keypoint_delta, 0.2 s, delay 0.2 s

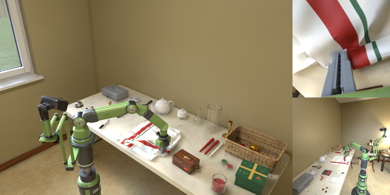R 121 1154 1374, 0 100 0, 76 0 65, 3. Camera 1153, 0 45 89, 100 0 0

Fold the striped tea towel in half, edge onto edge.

R505469514502501504496501498
